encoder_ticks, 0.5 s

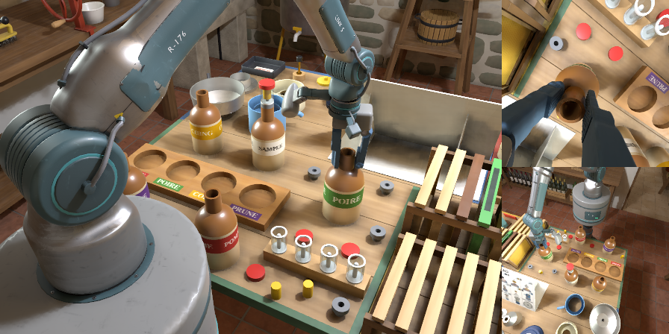R joints 43 52 93 0 35 -37, 464 -406 171, 0 1 -100, 11 99 1, 35. Torso joints 319. Base. Camera -410 -293 829, 79 9 -61, 8 -100 -4
2540,2636,3108,2051,2450,1625,35,319,0,0,2048

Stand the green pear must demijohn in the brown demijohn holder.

2539,2585,3118,2048,2487,1629,25,319,0,0,2048
